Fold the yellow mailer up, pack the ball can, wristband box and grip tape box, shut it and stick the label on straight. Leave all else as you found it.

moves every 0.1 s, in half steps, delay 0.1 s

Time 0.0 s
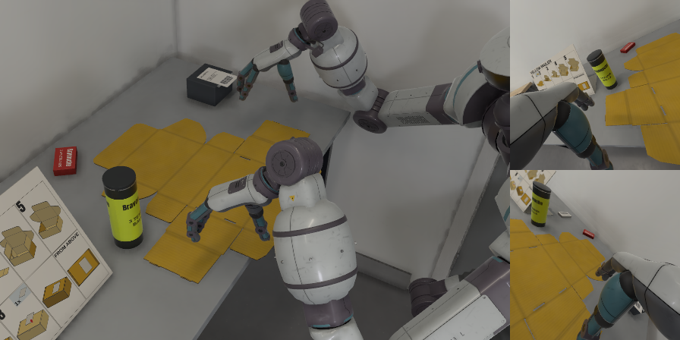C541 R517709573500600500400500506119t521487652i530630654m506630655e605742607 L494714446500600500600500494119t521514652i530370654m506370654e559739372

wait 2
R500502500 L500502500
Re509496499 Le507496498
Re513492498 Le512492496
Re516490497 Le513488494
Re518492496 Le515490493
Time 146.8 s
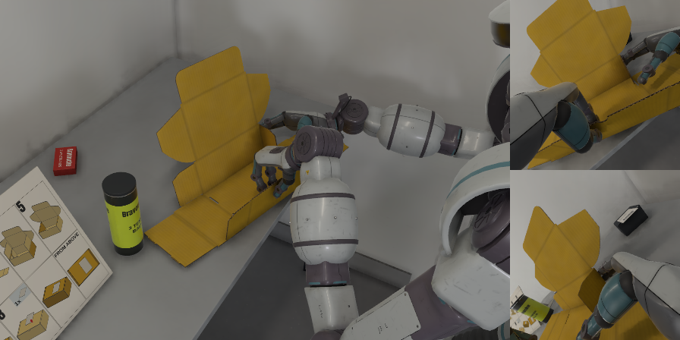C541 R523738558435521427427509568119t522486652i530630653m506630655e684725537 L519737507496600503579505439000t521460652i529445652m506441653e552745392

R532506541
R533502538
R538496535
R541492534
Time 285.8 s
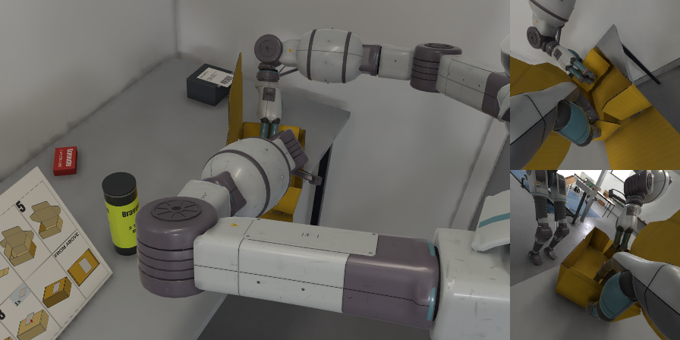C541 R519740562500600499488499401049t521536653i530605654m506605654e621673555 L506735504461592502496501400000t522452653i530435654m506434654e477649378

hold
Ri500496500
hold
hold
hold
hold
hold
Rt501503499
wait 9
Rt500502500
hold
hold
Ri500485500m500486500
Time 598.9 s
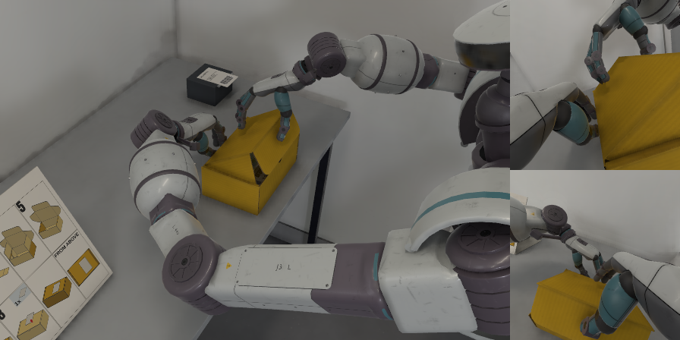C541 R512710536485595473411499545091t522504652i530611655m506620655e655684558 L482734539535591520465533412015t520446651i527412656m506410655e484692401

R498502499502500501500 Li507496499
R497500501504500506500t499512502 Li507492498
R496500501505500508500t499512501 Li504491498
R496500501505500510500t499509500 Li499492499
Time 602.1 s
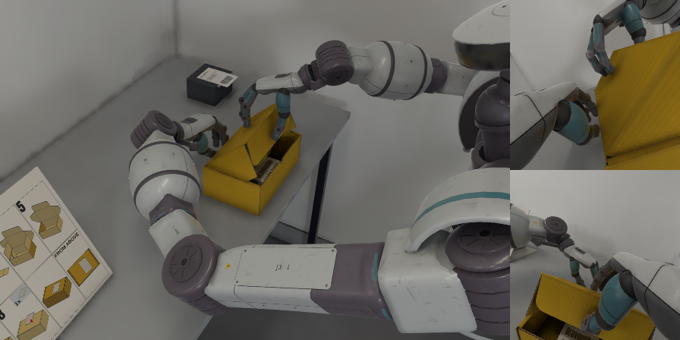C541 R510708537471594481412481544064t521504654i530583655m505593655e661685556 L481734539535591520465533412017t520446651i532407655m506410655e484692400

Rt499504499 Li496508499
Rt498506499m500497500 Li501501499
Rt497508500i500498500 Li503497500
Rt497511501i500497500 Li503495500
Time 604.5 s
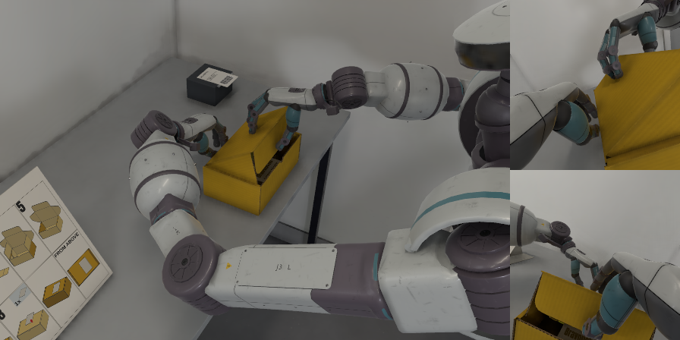C541 R513713535453588490418461541061t517502652i530581655m506586655e673691548 L482734539535591520465533412015t520446650i530410655m506410655e484692401

R505516498505500510500t502511501i500493498m500497499
R506516496505500510500t502509501m499497499
R506514496505500510500i500493498m499497499 Li499500501
R506514496505500510500 Li499501502
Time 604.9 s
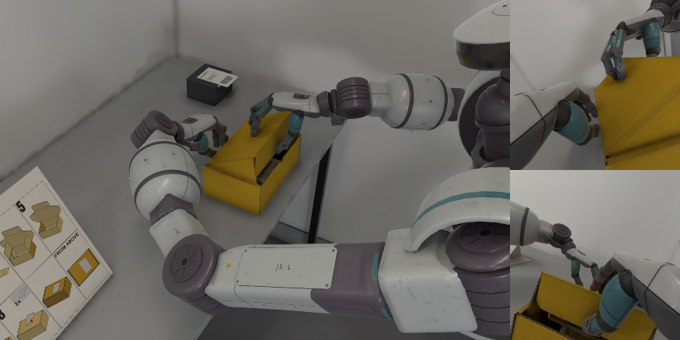C541 R514716535447584493421453540055t518507653i530579655m506585654e677696543 L482734539535591520465533412016t520446650i530410654m506410655e484692401

R505516498505500510500 Li498503502
R505516498505500508500 Li500501500
R503514497505500508500
hold
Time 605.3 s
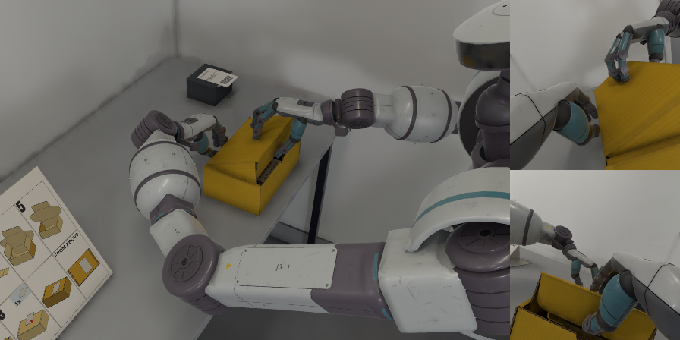C541 R514718534441580496425446537054t518507653i530578654m505585654e681702536 L482734539535591520465533412015t520446650i529411656m506410655e484692401

R503506499
hold
R500502500t500496499i499502500m502502501
Rt500494500i499503501m502502502
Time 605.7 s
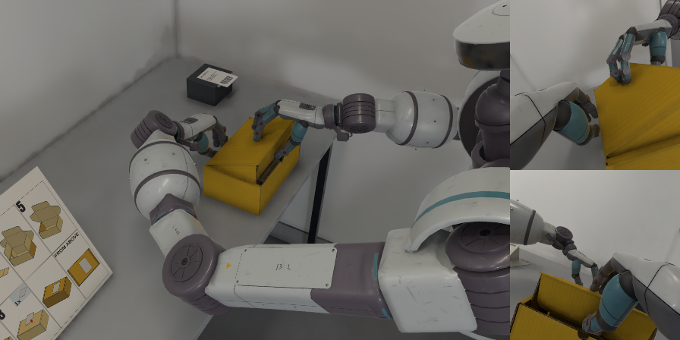C541 R515719534439579498426444537053t518508653i530578654m505585654e682704534 L482734539535591520465533412015t520446650i530411655m506410655e484692401

R500500500499500497500t500494499i499504501m502503502
R499500502496500492500t499498500m500501500
R497500501494500487500t499502500i500499500m499499499 Li501499499
R498500499493500485500t499506501i501496499
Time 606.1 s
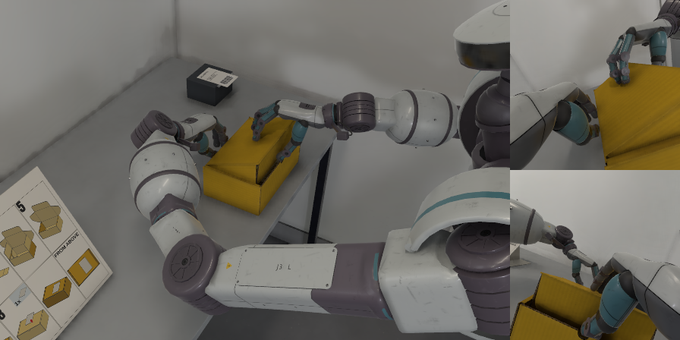C541 R515719534441580497425446537063t519501653i529582655m507587656e681702536 L482734539535591520465533412015t520446650i530411655m506410655e484692401

R500500500491500484500t500509501i501493498m499497499
R500502500491500484500t500511501i502492498m499494498
R500502500493500485500t501510501i501492498m499492498 Li499500501
R500502500493500485500t501510501
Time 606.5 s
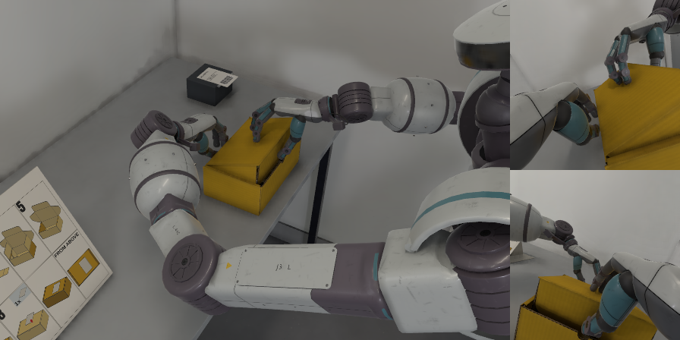C541 R515719533450586492419457540059t518504653i530578654m506588655e678695543 L482734539535591520465533412016t520446650i530410654m506410655e484692401

R501502503492500487500t501508501i499498500 Li498501501
Rt500505500i498503501m500491497e491476520 Li500501500
hold
Rt499497499i499507501m501495499
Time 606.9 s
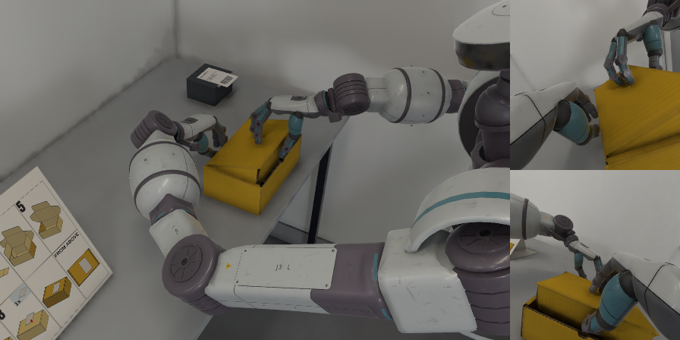C541 R515719533457589488416465542054t519507654i530575654m505588655e675689548 L482734539535591520465533412016t520446650i529410655m506410655e484693401

Rt499496499i500503501m502493499
R500502500t499496499
Rt498499499i501499500m502493499
Rt498503500m500493498
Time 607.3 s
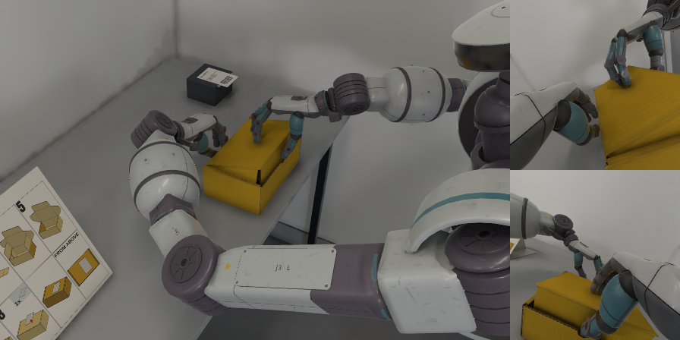C541 R516719534457589488416465542063t519500653i529580655m507586655e675689549 L482734539535591520465533412015t520446650i530411655m506410655e484693401

Rt499509500
Rt499502502m498494498
Rt499500502
Rt500502502m498495498
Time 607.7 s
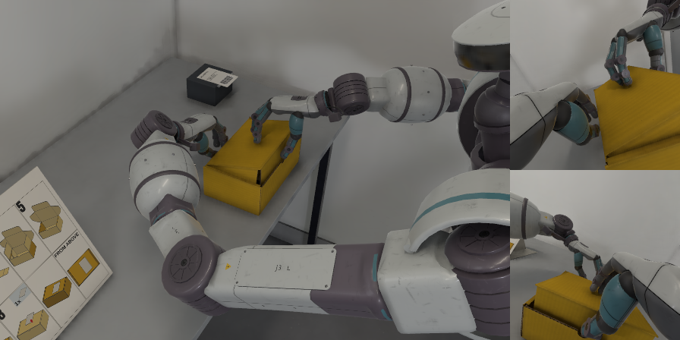C541 R515719533457589488416465542061t518500653i530579655m507585655e675689549 L482734539535591520465533412015t520446650i530411655m506410655e484693400

Rt499499501m499498499
Rt498492499m499501500
Rt497484495m500504501
Rt497482494m501507502
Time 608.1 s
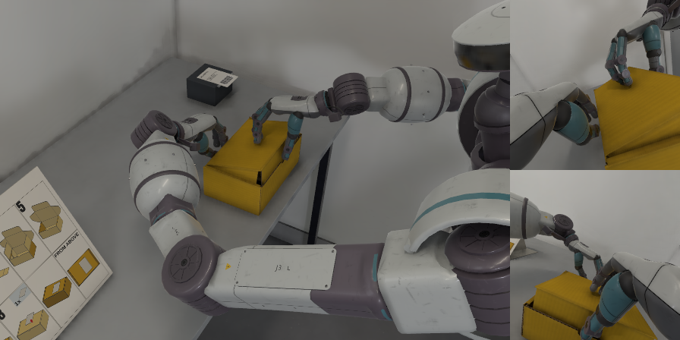C541 R516719533457590488416465542065t517495654i530579655m505582653e675689549 L482734539535591520465533412015t520446650i530411655m506410655e484693400

Rt498484494m502509503
Rt500494498m502503501
Rt501501500m500498499
Rt501504502m499495499
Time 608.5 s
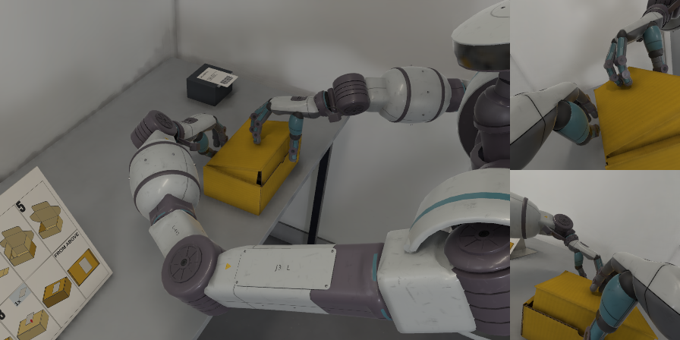C541 R515719533457590488416465542088t514476647i530579655m506590656e675689549 L482734539535591520465533412015t520446650i530411655m506410655e484693401

hold
Rt500502501m500498500
R503500499
R506498496501500498500
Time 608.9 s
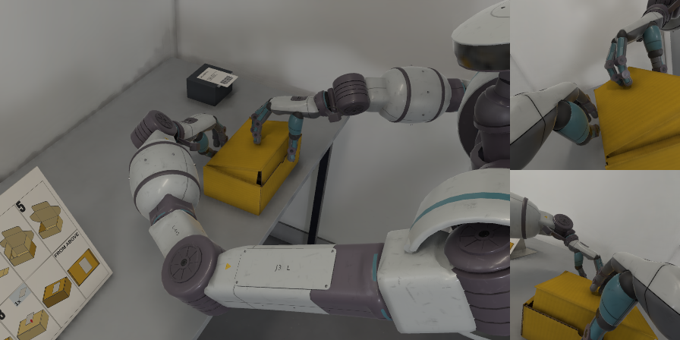C541 R515719533457589488416465542081t515481649i530579655m506586655e675689549 L482734539535591520465533412015t520446650i530411655m506410655e484693400

R508498495
R509498493503500499500
R509498493503500499500
R509498493503500499500m500499499
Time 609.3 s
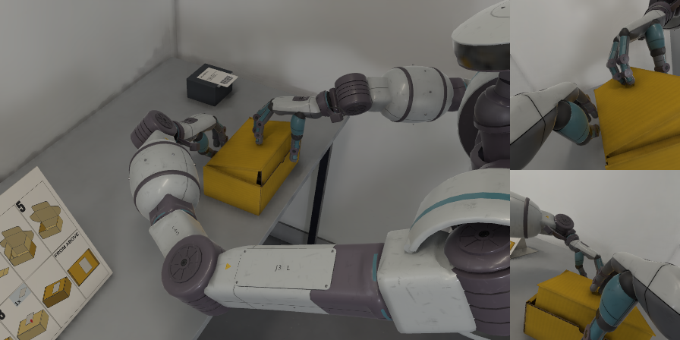C541 R517719532458590489416466542081t515481649i530579655m506586655e676688549 L482734539535591520465533412015t520446650i530411655m506410655e484693401

R509500493503500499500
R509500493503500499500
R509500493503500499500
R510502495m500498500
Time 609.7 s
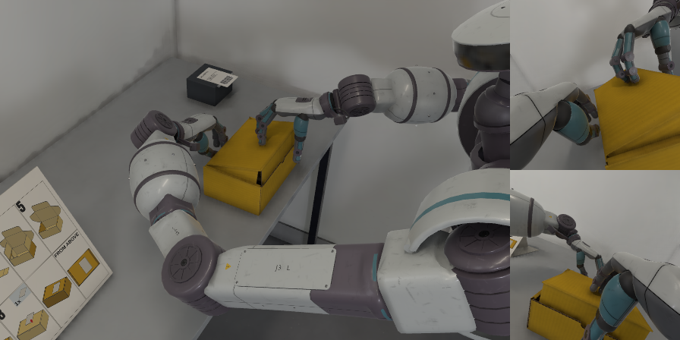C541 R519718531458590491416465541081t515481649i530579655m506586654e677688548 L482734539535591520465533412015t520446650i530411655m506410655e484693400

R510504495501500498500m500497500
R508508495501500498500m500495500
R508508496501500498500m500494499
R507510498m500494499
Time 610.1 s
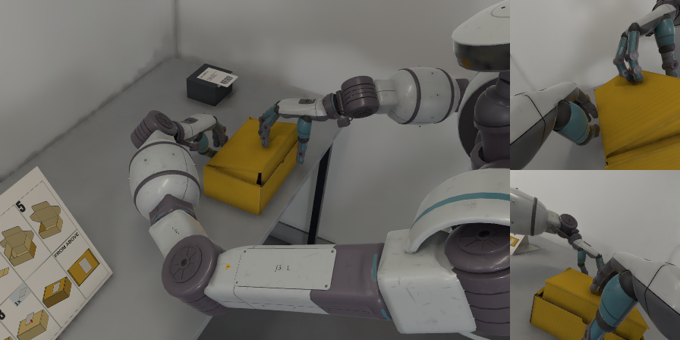C541 R521719530459591492415465541081t515481649i530579655m506586655e679687548 L482734539535591520465533412015t520446650i530411655m506410655e484693400

R504510499m500495498
R503512499m500497498
R503512499m500500498
R503514497m499503499
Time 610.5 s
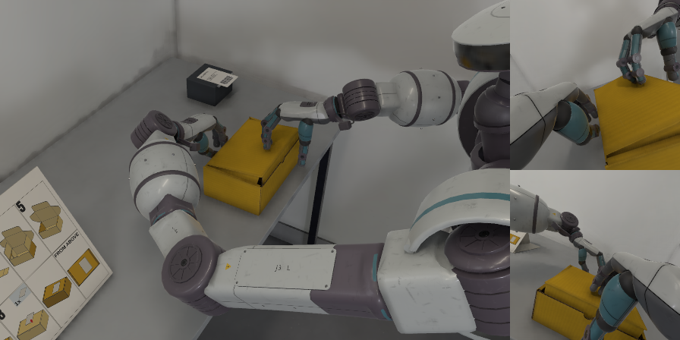C541 R522721530459591492415466540079t515481649i530579655m506582654e680688547 L482734539535591520465533412015t520446650i530411655m506410655e484693401

R503514497m499506501
R503512499m499506502
R502512501m501504502
R499514502m501500502
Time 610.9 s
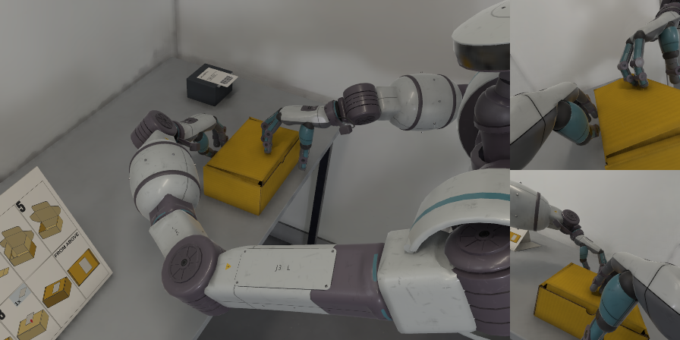C541 R523723529459591492415466541082t515481649i530579655m505587653e680689545 L482734539535591520465533412015t520446650i530411655m506410655e484693401

R499514502m502496501
R498512499
R498512499m501495500
R499512497m499495499
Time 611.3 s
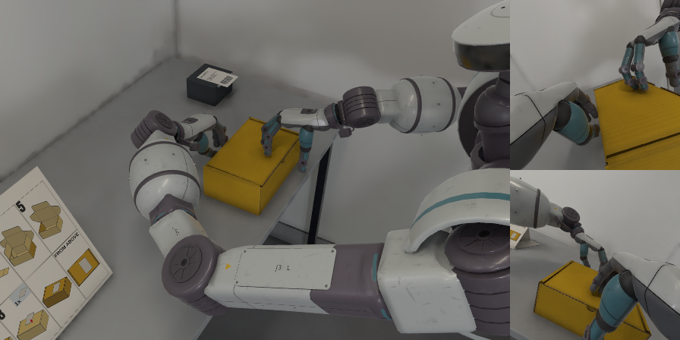C541 R523726529459591492415466541081t515481649i530579655m507586655e681691544 L482734539535591520465533412015t520446650i530411655m506410655e484693401

R501512498m498496499
R501510498
hold
hold
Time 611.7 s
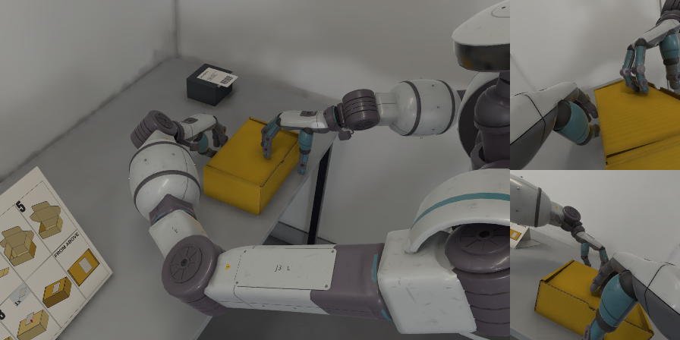C541 R522727529459591492415465540080t515481649i530579655m506584655e681692544 L482734539535591520465533412015t520446650i530411655m506410655e484693400

R503488503503498497500t505509504i500505500m500499500
R502468505508494496500t506514504
R497454508511492498500t506516504
R497454509512492496500t503511501
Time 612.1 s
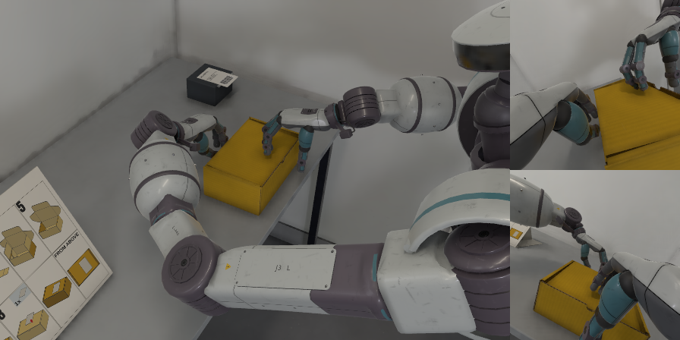C541 R523724529460591494414465537075t519488652i530583655m505583654e681688546 L482734539535591520465533412015t520446650i530411655m506410655e484693401

R496460511515490495500t501509500
R495464515518488496500t500509500
R496470518525486496500t500510500
R496472522527482495500t500511500
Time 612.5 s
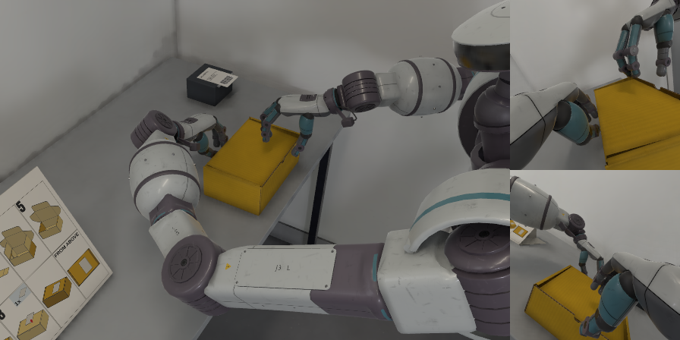C541 R522715532463593502411464527061t521502654i530584655m505583655e678677553 L482734539535591520465533412015t520446650i530411655m506410655e484693400

R497472526530480494500t500511500
R497474531530480494500t500512500
R500480534530482494500t500512500
R502484535530482494500t500512500
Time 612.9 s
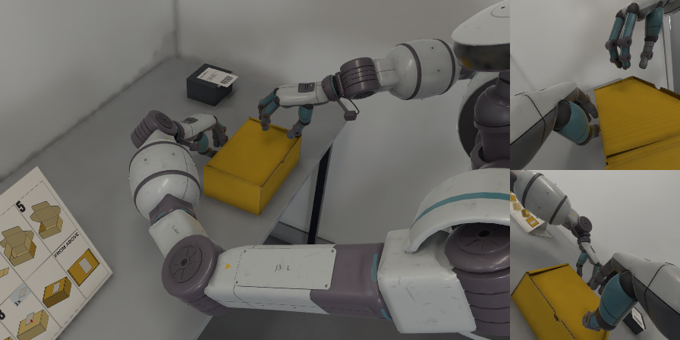C541 R521710538465592518407464506047t522516654i530584655m505583655e676664558 L482734539535591520465533412015t520446650i530411655m506410655e484693401

R502490535530480494500t500511500
R500492534530480494500t500507500
R498496533528482493500t500506500
R499500532528482493500t500505499i499497499m500499500
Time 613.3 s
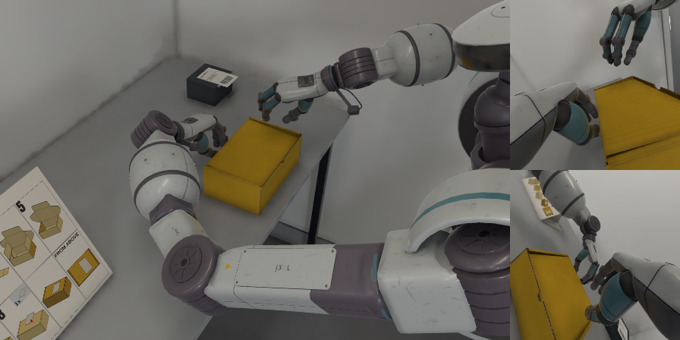C541 R522707547466588533406469485034t522529654i530584655m505583655e675652561 L482734539535591520465533412015t520446650i530411655m506410655e484693401

R501500532530482494500t500502500i499500500m501500500
R501500532530482494500
R501500532530480494500i500501500m500501500
R503500533529480496500
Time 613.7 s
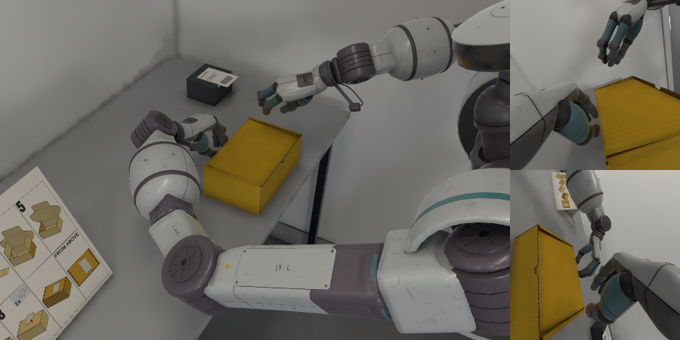C541 R522706554465581547408479467031t522532653i529583655m506583655e675648562 L482734539535591520465533412015t520446650i530411655m506410655e484693401

R505500534527482495500
R505504534528482493500
R502502535530482494500
R500502534530482494500
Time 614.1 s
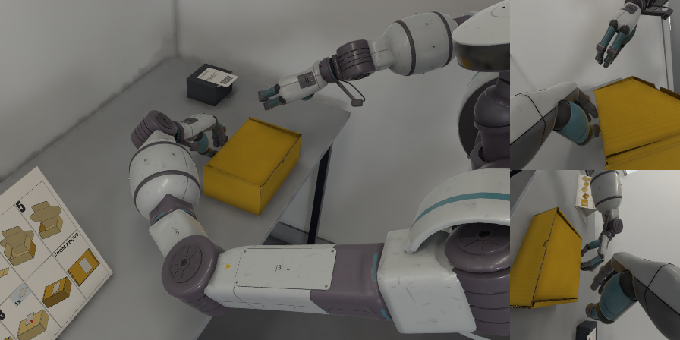C541 R522706562460571558414492450031t522532654i529583654m506584655e675642562 L482734539535591520465533412015t520446650i530411655m506410655e484693400

R500504534530482494500
R500504534530482494500
R498502535528482493500
R497502537527482491500
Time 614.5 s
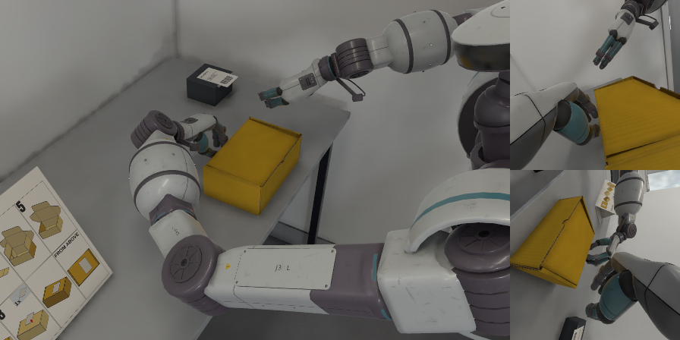C541 R522706570454558567421508439031t522532654i529583654m506584655e675641562 L482734539535591520465533412015t520446650i530411655m506410655e484693400

R497506537528482489500
R499510538528482487500
R499512538529484485500
R498512540527484484500
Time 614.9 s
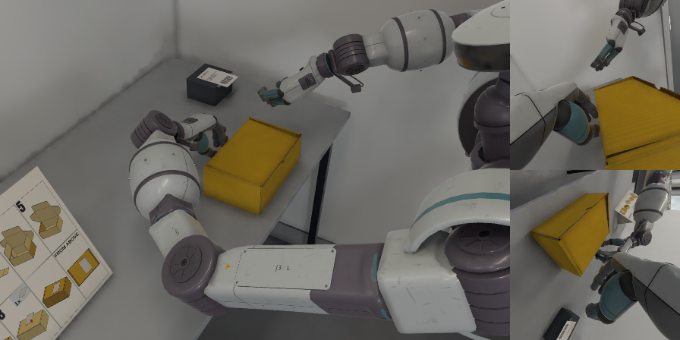C541 R521707578449548571432528432031t522532654i529583654m506584655e675643562 L482734539535591520465533412015t520446650i530411655m506410655e484693400

R499514538526484486500
R498516540528484487500
R498518540529484485500
R498520540527484484500
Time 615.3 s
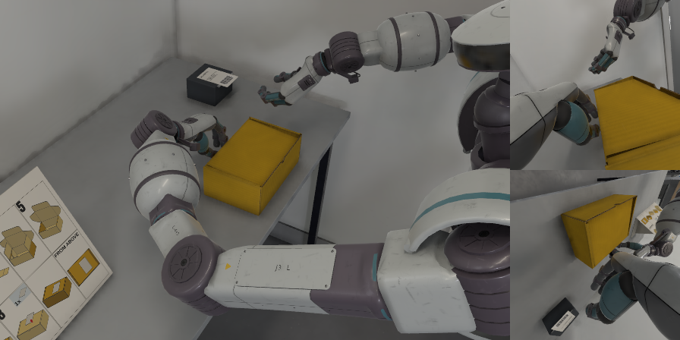C541 R521710586444538574444548432031t522532654i529583654m506584655e673648562 L482734539535591520465533412015t520446650i530411655m506410655e484693400

R498520540526484486500
R500522540526484486500
R498520540528484487500
R497522537529484485500
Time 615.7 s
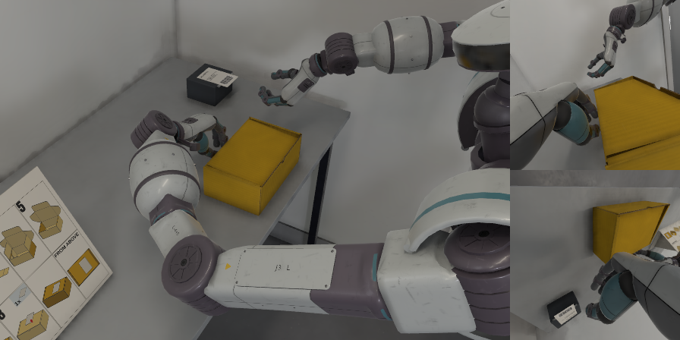C541 R520714595439530573459567438031t522532654i529583654m506584655e671653562 L482734539535591520465533412015t520446650i530411655m506410655e484693400

R495522537529484485500
R492522533526484486500
R491522535526484486500
R491522537526484486500
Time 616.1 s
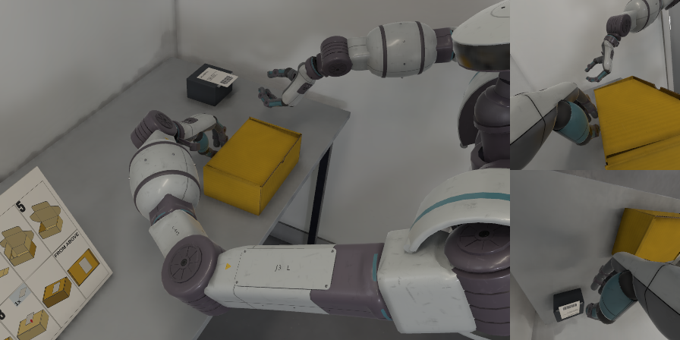C541 R519718603432522570474582449031t522532654i529583654m506584655e668658562 L482734539535591520465533412015t520446650i530411655m506410655e484693400

R490524533526484486500
R492526533528486487500
R490530533528486487500
R488532534526484486500
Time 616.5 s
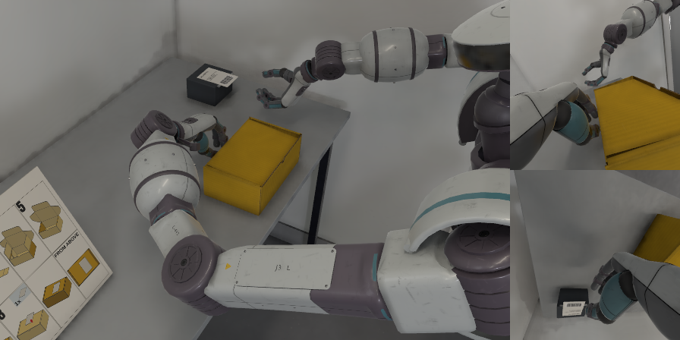C541 R517723610426516565489593465031t522532654i529583654m506584655e665663563 L482734539535591520465533412015t520446650i530411655m506410655e484693400

R488532534526484486500
R487530531526484486500
R486526527526486486500
R485522524526486488500
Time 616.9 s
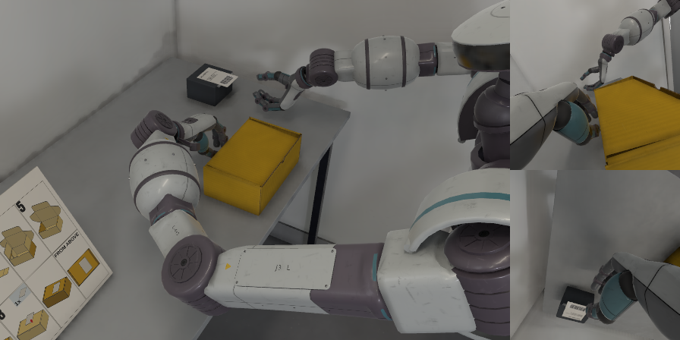C541 R514729617419511558502599483031t522532654i529583654m506584655e660669562 L482734539535591520465533412015t520446650i530411655m506410655e484693400

R483518524515492493500
R479516522505498498500
R476512519
R477508517
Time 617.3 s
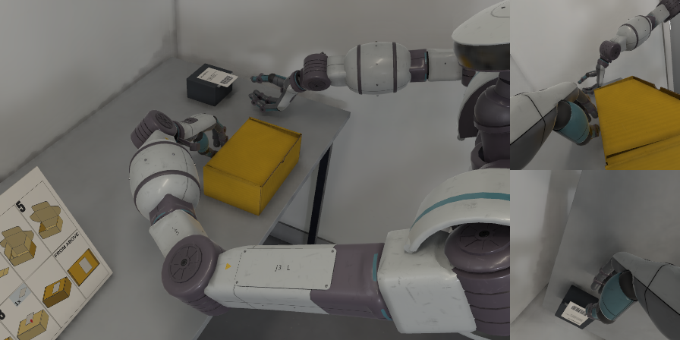C541 R510734622416510553508600495031t522532654i529583654m506584655e655674562 L482734539535591520465533412015t520446650i530411655m506410655e484693400

R488506510
hold
R500500500
hold
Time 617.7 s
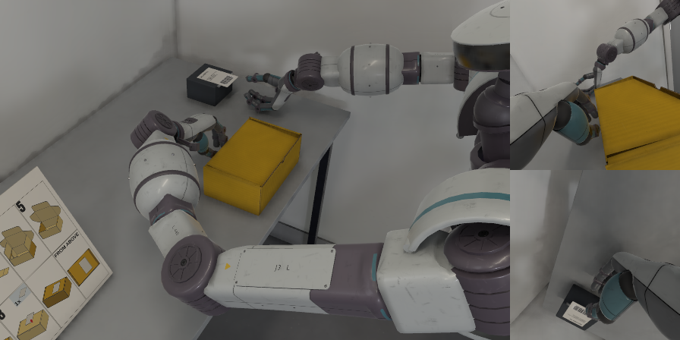C541 R507735624416510554508600495031t522532654i529583654m506584655e652676562 L482734539535591520465533412015t520446650i530411655m506410655e484693400

R497500501
R487502506
R474500512
R467500514
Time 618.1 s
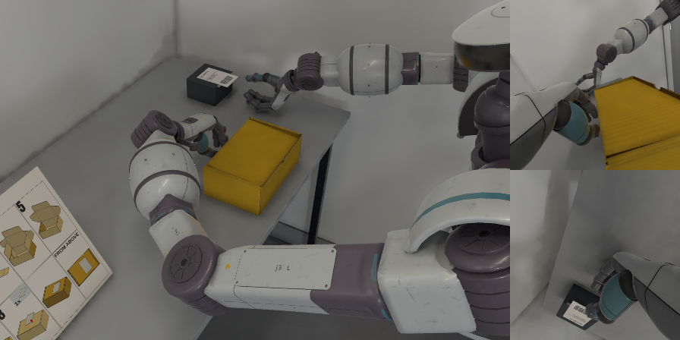C541 R506735625416509554508600495031t522532654i529583654m506584655e651677562 L482734539535591520465533412015t520446650i530411655m506410655e484693401

R467498514
R469500514
R469498516
R467502514
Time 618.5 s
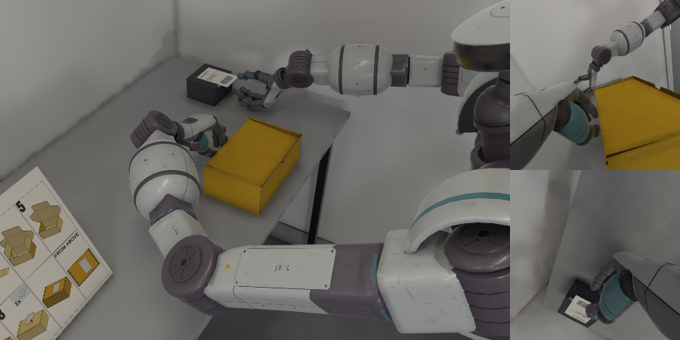C541 R499735628416509554508600495031t522532654i529583654m506584655e644681562 L482734539535591520465533412015t520446650i530411655m506410655e484693400

R467500514502500501500
R469502514
R474500514
R485500507
